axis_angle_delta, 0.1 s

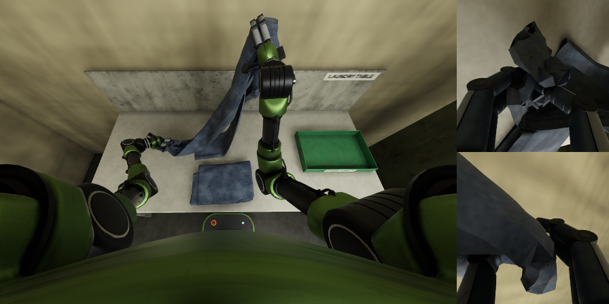R 661 -90 740, 91 24 34, -41 41 81, 0, tips 0 -6 141, 12 10 145, -12 10 145. L 584 378 113, 29 -42 -86, 49 -71 51, 0, tips 0 7 141, 12 -10 145, -12 -9 145. Base. Head 0 63. Camera 99 2 984, 45 0 -89, 0 -100 0

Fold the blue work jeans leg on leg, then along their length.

right position: 0.0 0.0 0.1; rotation: 0.14 -0.99 -0.05 0.1; gripper: 0.0; thumb: 0.0 1.4 -0.7; index: 0.0 -1.5 -0.8; middle: 0.0 -1.4 -0.7
left position: 0.0 0.0 0.0; thumb: 0.0 -1.5 -0.8; index: 0.0 1.4 -0.7; middle: 0.0 1.3 -0.7
base: 0.0 0.0 0.0
